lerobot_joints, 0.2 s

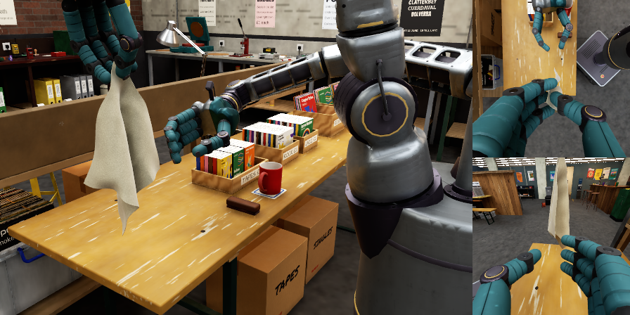R joints -17 86 39 60 15 72 -17, 422 526 230, -77 58 -28, 60 80 -1, 46, tips 0 -39 232, 37 35 235, 0 36 235, -37 35 234. L joints 78 -8 12 94 8 80 -24, 280 684 471, 18 -18 -97, -71 -70 -1, 0, tips 0 11 231, 37 2 232, 0 -16 237, -37 -3 232. Torso joints 42. Camera -665 612 580, 92 -19 -33, -20 -98 1
{"right_j1.pos": -16.5, "right_j2.pos": 86.2, "right_j3.pos": 38.6, "right_j4.pos": 59.8, "right_j5.pos": 14.8, "right_j6.pos": 71.9, "right_j7.pos": -17.5, "right_grip.pos": 23, "right_thumb_x.pos": 0.0, "right_thumb_y.pos": -38.7, "right_thumb_z.pos": 231.6, "right_index_x.pos": 36.8, "right_index_y.pos": 35.4, "right_index_z.pos": 234.6, "right_middle_x.pos": 0.0, "right_middle_y.pos": 35.6, "right_middle_z.pos": 234.6, "right_ring_x.pos": -36.8, "right_ring_y.pos": 35.5, "right_ring_z.pos": 234.4, "left_j1.pos": 77.9, "left_j2.pos": -7.6, "left_j3.pos": 11.6, "left_j4.pos": 93.9, "left_j5.pos": 7.6, "left_j6.pos": 80.2, "left_j7.pos": -23.9, "left_grip.pos": 0, "left_thumb_x.pos": 0.0, "left_thumb_y.pos": 10.7, "left_thumb_z.pos": 230.5, "left_index_x.pos": 36.8, "left_index_y.pos": 1.6, "left_index_z.pos": 231.9, "left_middle_x.pos": 0.0, "left_middle_y.pos": -15.9, "left_middle_z.pos": 237.4, "left_ring_x.pos": -36.8, "left_ring_y.pos": -3.3, "left_ring_z.pos": 231.9, "t1.pos": 41.9}

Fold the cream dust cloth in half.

{"right_j1.pos": -18.1, "right_j2.pos": 94.8, "right_j3.pos": 41.8, "right_j4.pos": 51.3, "right_j5.pos": 17.2, "right_j6.pos": 78.3, "right_j7.pos": -20.5, "right_grip.pos": 23, "right_thumb_x.pos": 0.0, "right_thumb_y.pos": -38.9, "right_thumb_z.pos": 231.6, "right_index_x.pos": 36.9, "right_index_y.pos": 35.4, "right_index_z.pos": 234.5, "right_middle_x.pos": 0.0, "right_middle_y.pos": 35.6, "right_middle_z.pos": 234.5, "right_ring_x.pos": -36.9, "right_ring_y.pos": 35.6, "right_ring_z.pos": 234.3, "left_j1.pos": 77.9, "left_j2.pos": -7.5, "left_j3.pos": 11.6, "left_j4.pos": 93.8, "left_j5.pos": 7.6, "left_j6.pos": 80.3, "left_j7.pos": -23.9, "left_grip.pos": 0, "left_thumb_x.pos": 0.0, "left_thumb_y.pos": 0.6, "left_thumb_z.pos": 225.8, "left_index_x.pos": 36.9, "left_index_y.pos": 1.9, "left_index_z.pos": 231.8, "left_middle_x.pos": 0.0, "left_middle_y.pos": -1.3, "left_middle_z.pos": 232.0, "left_ring_x.pos": -36.9, "left_ring_y.pos": -2.7, "left_ring_z.pos": 231.6, "t1.pos": 41.9}
